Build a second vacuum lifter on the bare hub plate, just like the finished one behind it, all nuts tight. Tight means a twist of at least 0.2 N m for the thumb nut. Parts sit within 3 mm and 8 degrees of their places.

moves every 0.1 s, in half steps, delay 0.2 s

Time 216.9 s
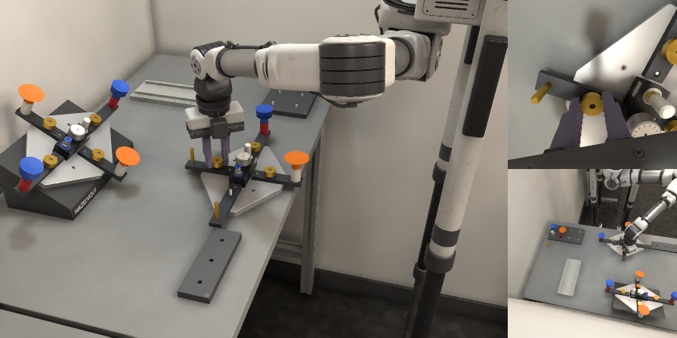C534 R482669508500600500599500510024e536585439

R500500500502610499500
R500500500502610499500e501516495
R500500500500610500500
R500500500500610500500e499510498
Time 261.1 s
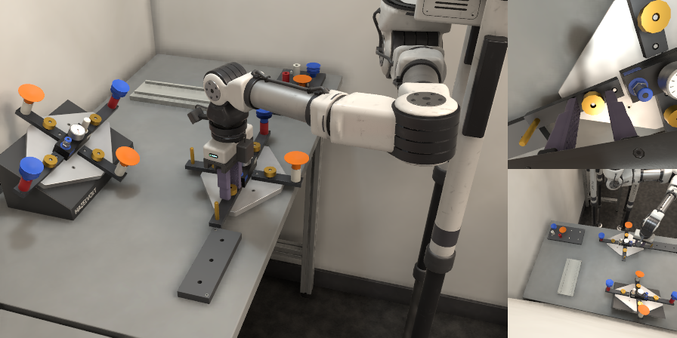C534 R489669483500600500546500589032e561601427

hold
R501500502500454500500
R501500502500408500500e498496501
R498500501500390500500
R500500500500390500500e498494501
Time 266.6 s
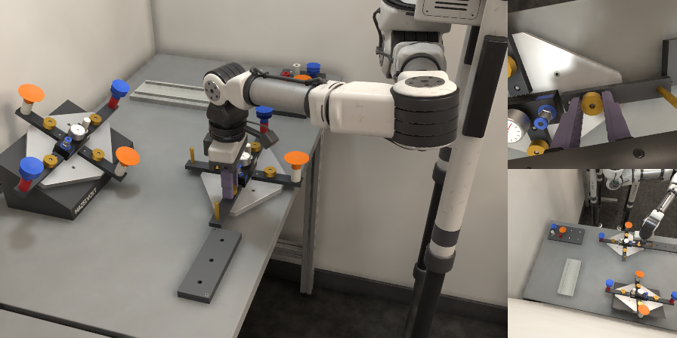C534 R489669483500600500466500406024e561595428

R500500500500612500500
R500500500500612500500e502504499
R499500498500610500500
R501500497500610500500
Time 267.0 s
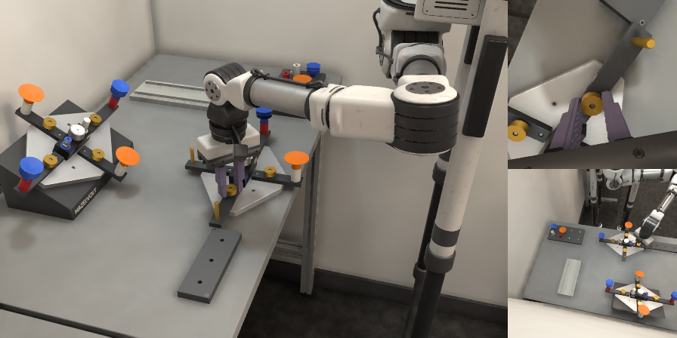C534 R489669483500600500404500471024e561597428

R499500498500610500500e502504499
R499500498500610500500
R499500498500610500500
R499500498500610500500e500504500
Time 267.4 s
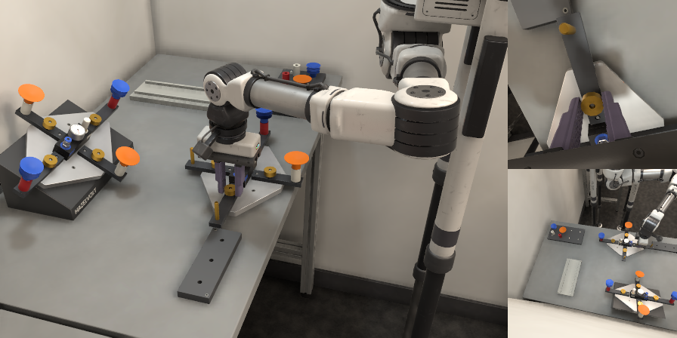C534 R489669483500600500414500550024e561599428

R499500498500610500500
R499500498500610500500e499506498
R499500498500610500500
R499500498500610500500e500500500
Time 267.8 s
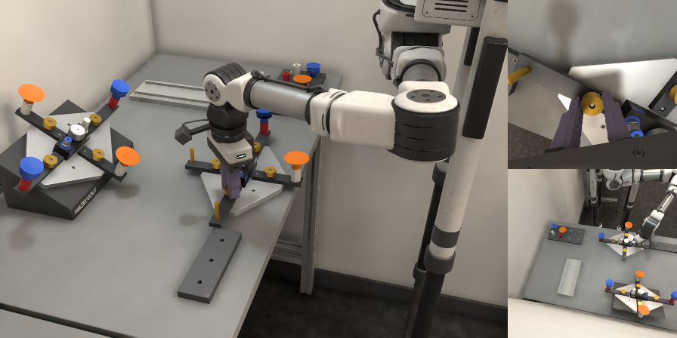C534 R489669483500600500478500598024e561601427

R499500498500602500510
R500500500500564500508
R500500500500524500500
hold
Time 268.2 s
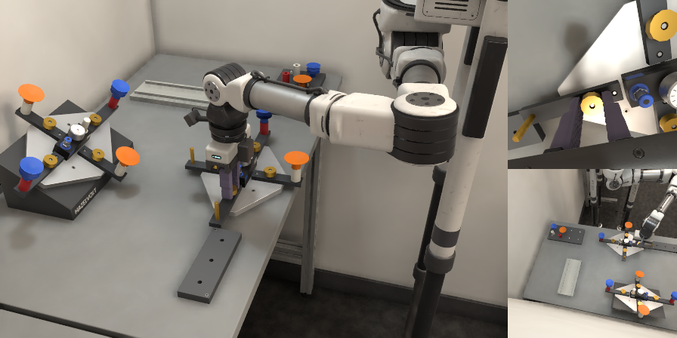C534 R489669483500600500542500591024e561601427

R500500500
hold
hold
hold
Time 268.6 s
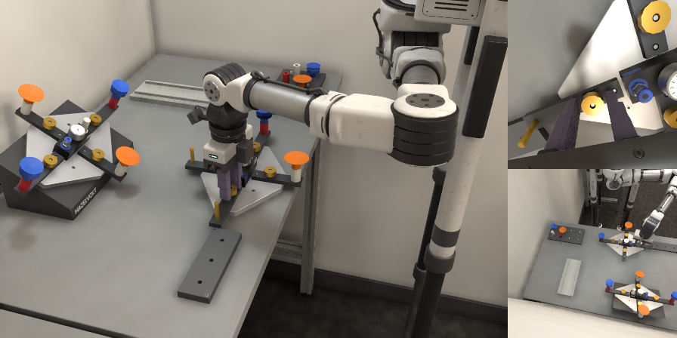C534 R489669483500600500546500589032e561602427

hold
R500500500500454500500e500494500
R500500500500408500500
R500500500500390500500e500494500
R500500500500390500500
R500500500500390500500e501490502
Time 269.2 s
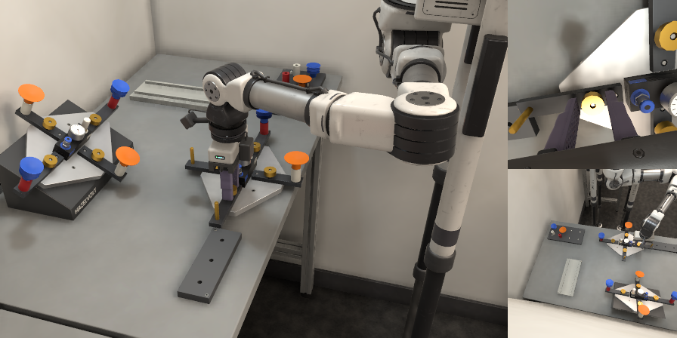C534 R489669483500600500504500600032e561601427

R500500500500390500500
R500500500500390500500
R500498500500390500500e498494501
R500500500500390500500
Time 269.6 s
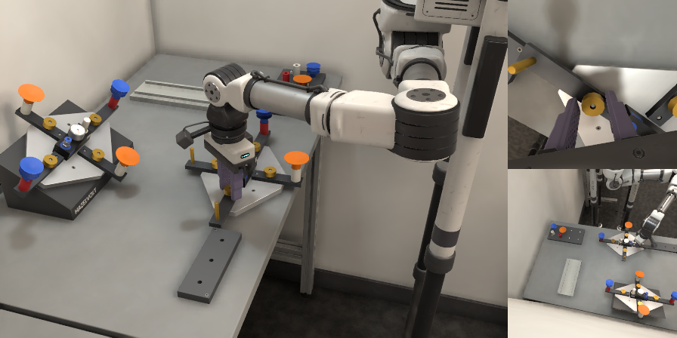C534 R489669483500600500437500578032e561600427

R500500500499390498500e497488502
R500502500499390498500
R500500500500390500500e499488503
R500500500500390500500
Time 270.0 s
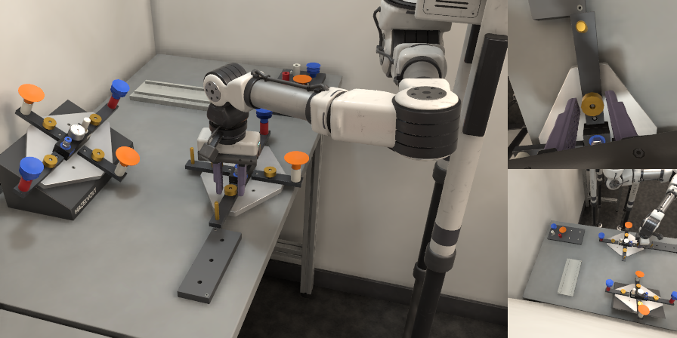C534 R489669483500600500400500507032e561599428

R500500500500390500500
R500500500500390500500e500494500
R500500500500390500500
R500500500499390498500e497486502
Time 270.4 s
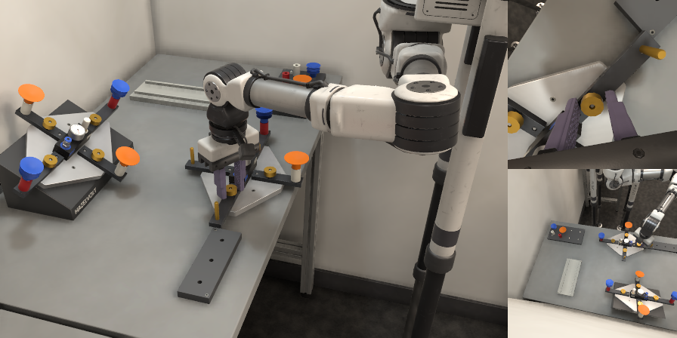C534 R489669483500600500427500432032e561597428

R500500500500390500500
R500498500500390500500e499488503
R500500500500390500500
R500500500500390500500e498486504
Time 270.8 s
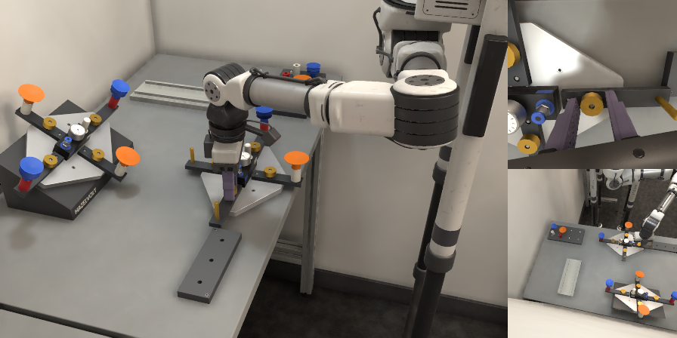C534 R489669483500600500500500400032e561595428

R500500500500390500500
R500500500502390499500e499488503
R500500500500390500500
R500500500500390500500
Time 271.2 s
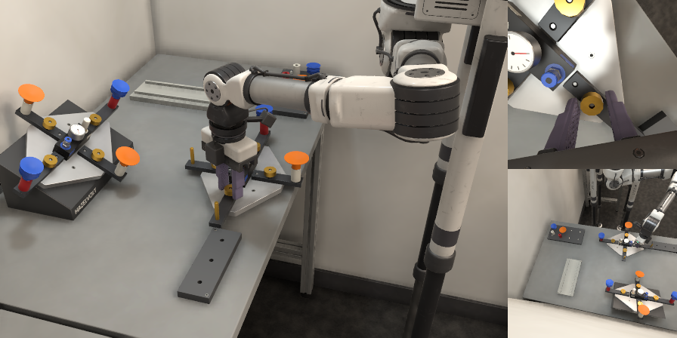C534 R489669483500600500580500440032e560592429

R501500502500390500500e499486503
R500500500500390500500
R500500500500398500500
R500500500500436500500e499490503
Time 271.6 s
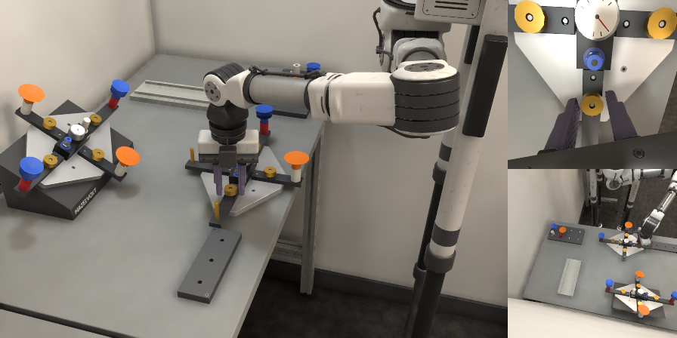C534 R489669483500600500598500518032e560589429

R500500500500476500500
hold
R500500500500502500468
R500500500500502500500
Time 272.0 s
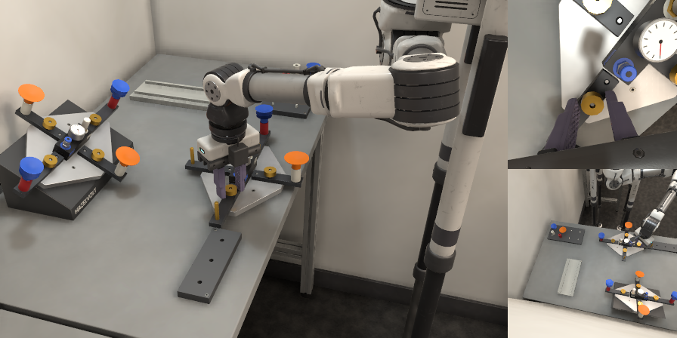C534 R489669483500600500584500555032e560588430

hold
hold
hold
hold
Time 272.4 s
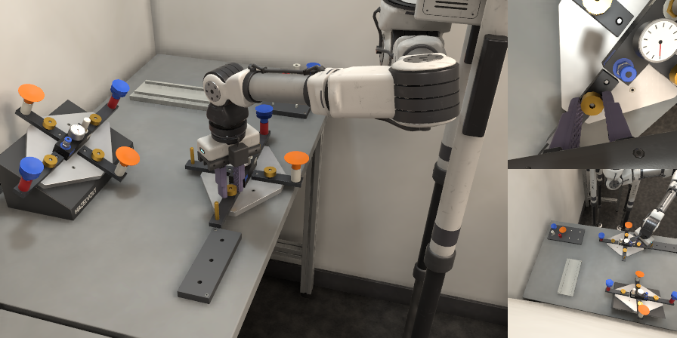C534 R489669483500600500584500554024e560588430

R500500500500546500500
R500500500500592500500e501512497
R500500500500608500500
R500500500500608500500e501512497
R500500500500610500500
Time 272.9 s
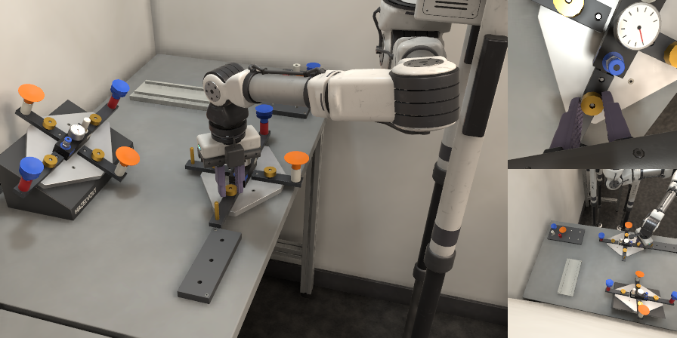C534 R489669483500600500597500523024e560589429

R500500500500610500500e501512497
R500500500500610500500
R500500500500610500500e502506499
R500500500500610500500
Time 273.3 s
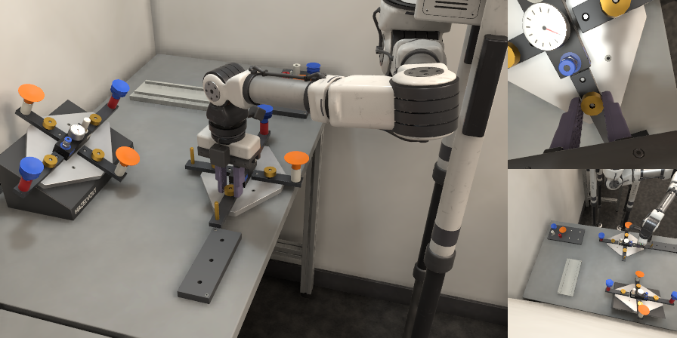C534 R489669483500600500578500437024e560593429

R500500500502610499500e502512496
R500500500502610499500
R500500500500610500500e501510497
R500500500501610502500e504504500
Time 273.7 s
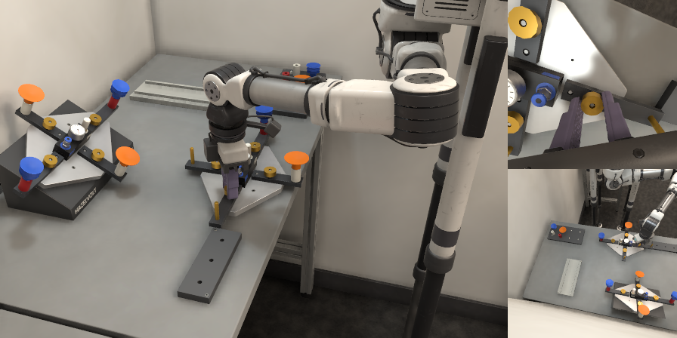C534 R489669483500600500517500401024e560595428

R502500499501612502500
R502500499500612500500e502508499
R502500499500610500500
R500500500500610500500e499508498
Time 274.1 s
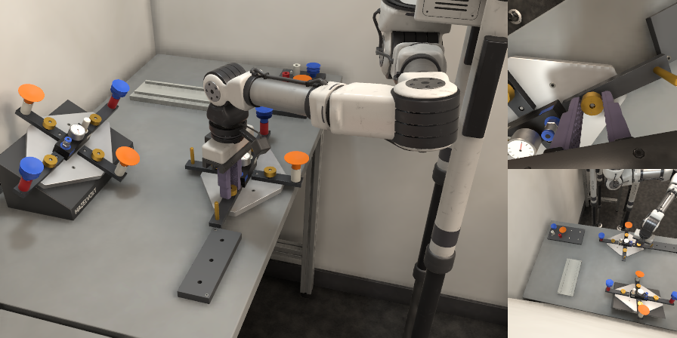C534 R489669483500600500439500421024e561597428

R500500500500610500500
R499500498500610500500e500502500
R499500498500610500500
R499500498500610500500
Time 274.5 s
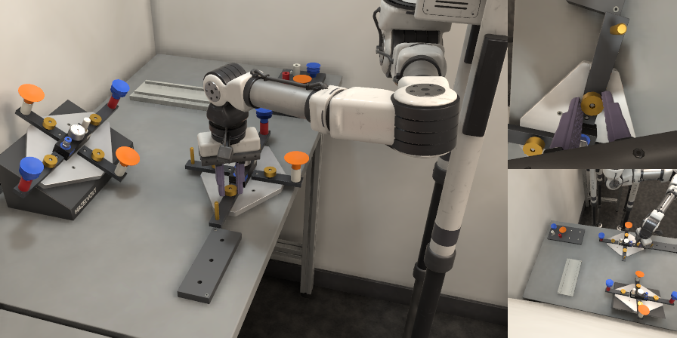C534 R489669483500600500400500491024e561599428

R499500498500610500500e501508497
R499500498500610500500
R499500498501610502500e503498501
R499500498501610502500
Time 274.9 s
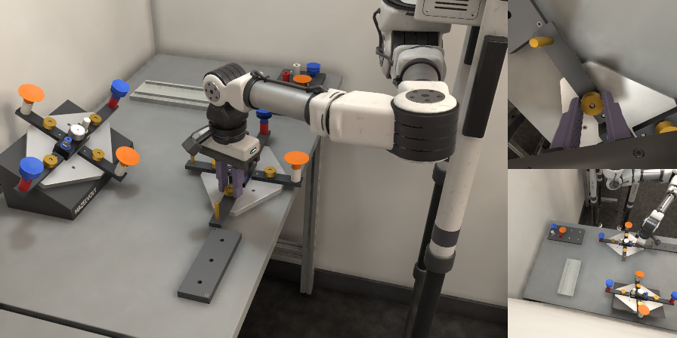C534 R489669483500600500426500567024e561600427

R499500498500610500500
R500500500500610500500e499506498
R500500500501602502510
R500500500501564502507
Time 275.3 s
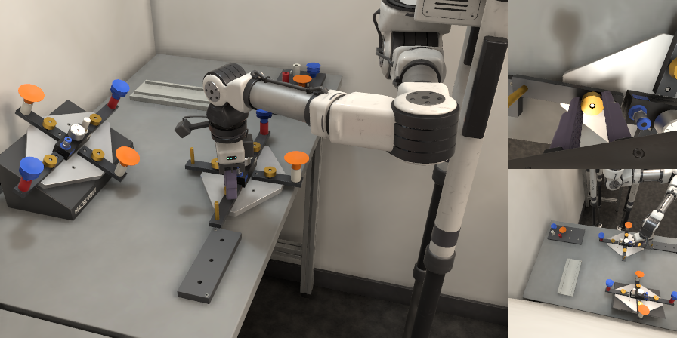C534 R489669483500600500498500600024e561601427

R500500500500524500500
hold
hold
hold
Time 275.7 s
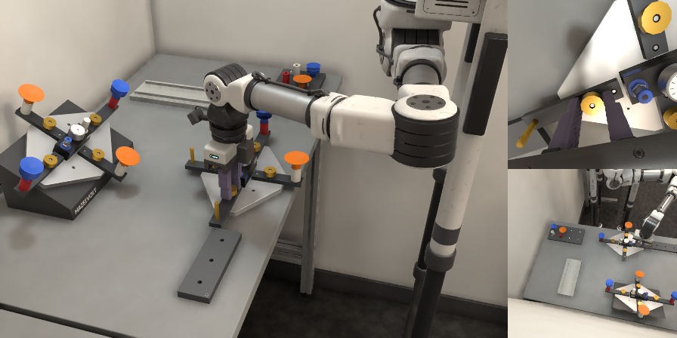C534 R489669483500600500546500589034e561602427

hold
hold
R500500500500458500500e501490502
R500500500500416500500
R500500500500400500500
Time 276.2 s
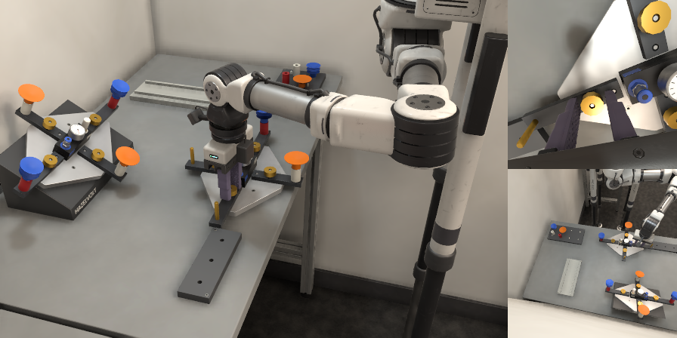C534 R489669483500600500543500590031e561601427

R500498500500398500500e500492500
R500500500500398500500
R500500500500398500500
R500502500500398500500e498496501
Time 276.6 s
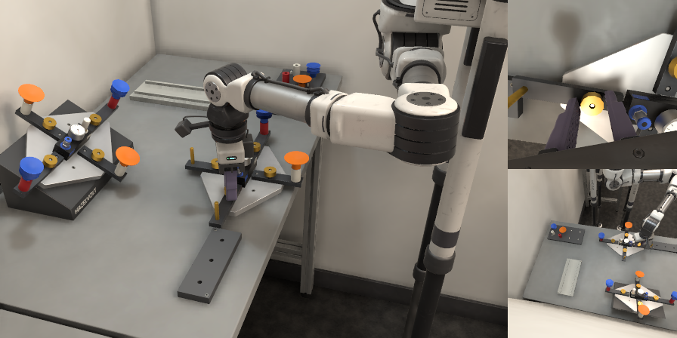C534 R489669483500600500479500598031e561601427

R500500500500398500500
R500500500500398500500e498492501
R500500500500398500500
R500500500500398500500e499488503
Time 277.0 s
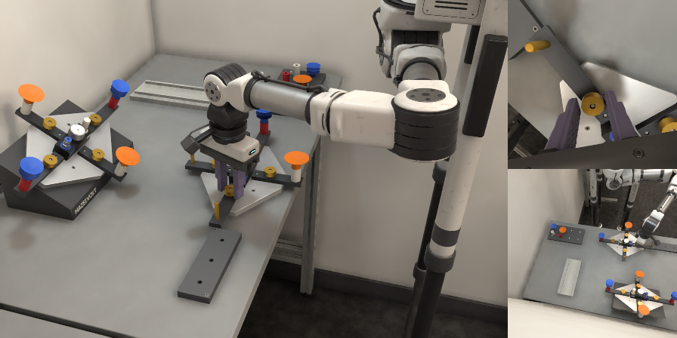C534 R489669483500600500412500548031e561600427

R500500500500398500500
R500500500501398497500
R500498500500398500500e498492501
R500500500500398500500
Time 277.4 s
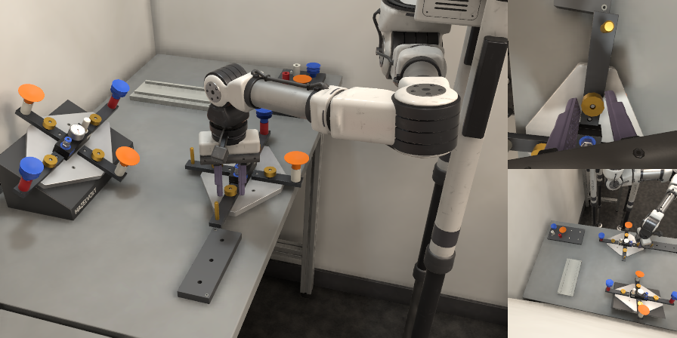C534 R489669483500600500401499484031e561598428

R500500500500398500500e498492501
R500502500500398500500
R500500500500400500500e499486503
R500500500500398500500
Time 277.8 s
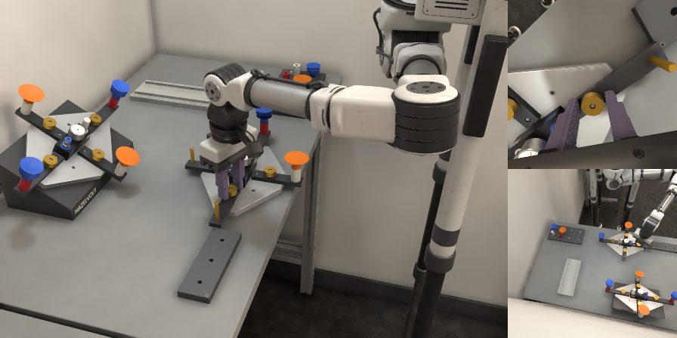C534 R489669483500600500448500415031e561597428

R500498500500398500500
R500500500500398500500e498492501
R500500500502406499500
R500500500502440499500
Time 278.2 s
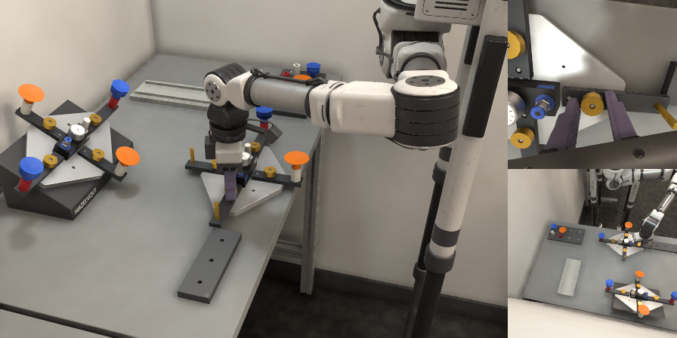C534 R489669483500600500512500401031e561595428

hold
hold
R500500500500500500468
hold
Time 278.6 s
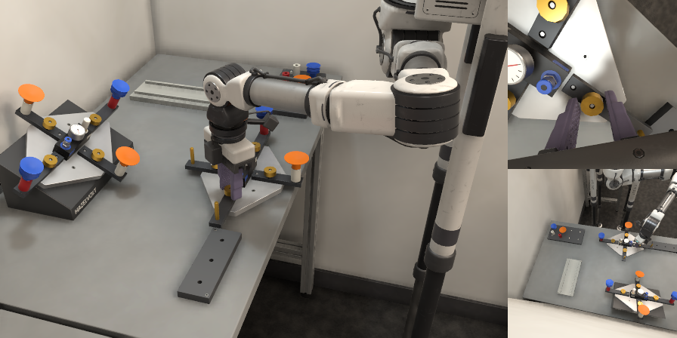C534 R489669483500600500554500416031e561594428

hold
hold
hold
hold
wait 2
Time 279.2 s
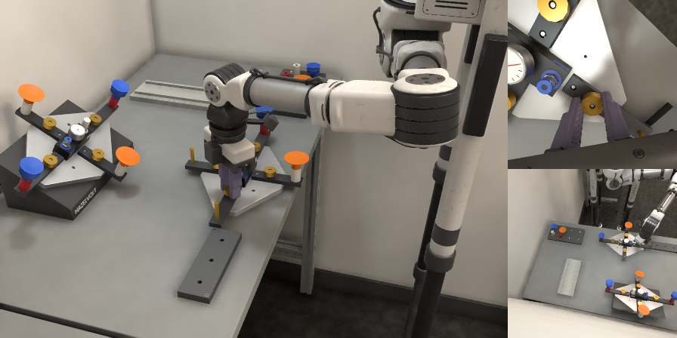C534 R489669483500600500554500416023e561594428

R500500500500540500500e498498501
R500500500500580500500
R500500500500594500500e500502500
R500500500500596500500
R500500500500596500500
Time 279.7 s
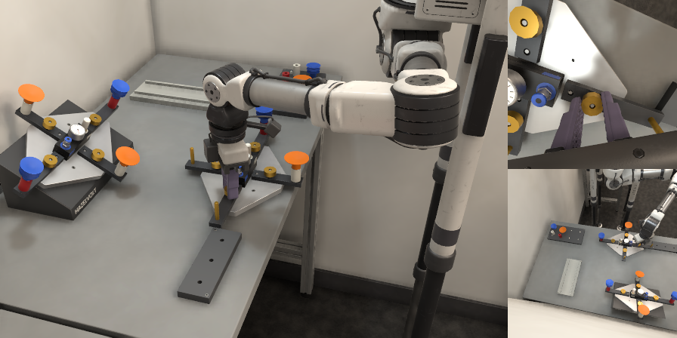C534 R489669483500600500520500402023e561595428

R500500500500596500500e501510497
R500500500501596502500
R500500500501596502500e502506499
R500500500500596500500
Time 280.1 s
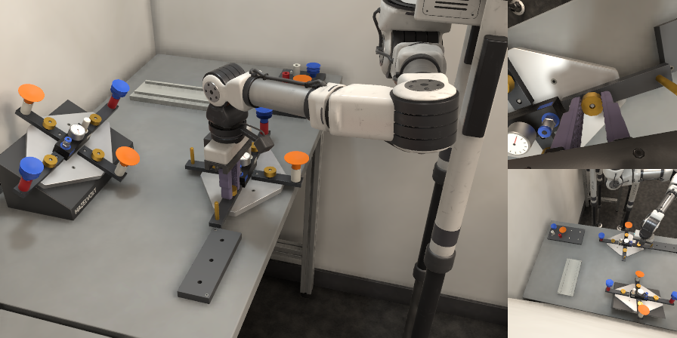C534 R489669483500600500450500413023e561597428

R500500500500596500500e502500499
R500500500501594502500
R500500500501596502500
R500500500500596500500e501508497
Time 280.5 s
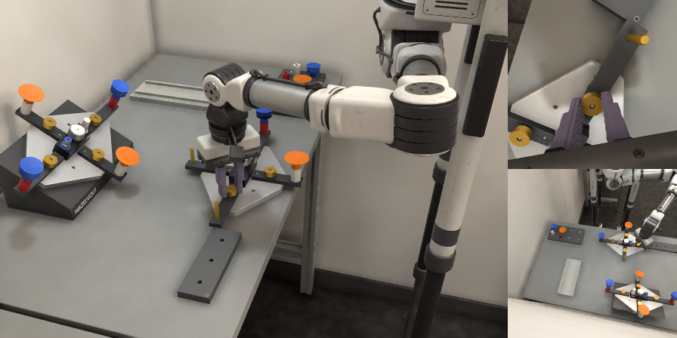C534 R489669483500600500403500475023e561598428

R500500500500594500500
R500500500501586502500e503498501
R500500500501578502500
R500500500500574500500
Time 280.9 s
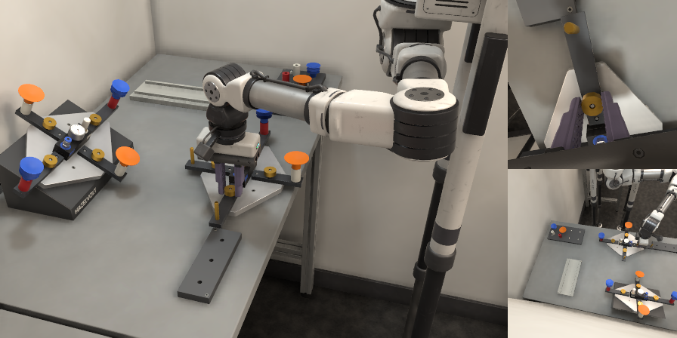C534 R489669483500600500409500541023e561599427

R500500500500574500500
R500500500500574500500e500500500
R500500500500568500500
R500500500500542500500
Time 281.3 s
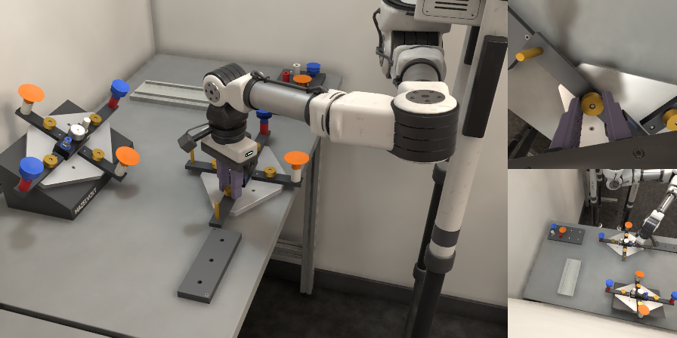C534 R489669483500600500437500578025e561600427

hold
R500500500500502500500
hold
R500500500500502500500
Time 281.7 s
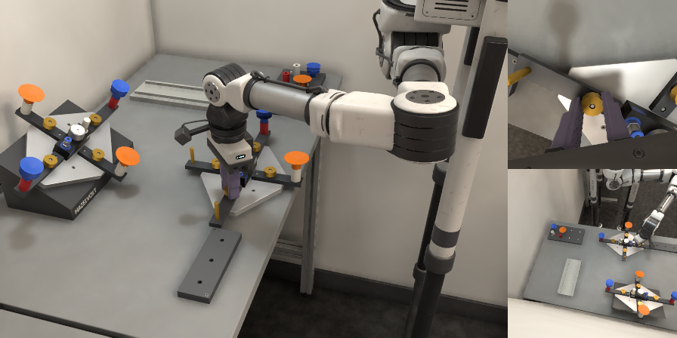C534 R489669483500600500459500591023e561600427

R500500500500518500500
R500500500500536500500
R500500500500546500500e502496499
R500500500500546500500
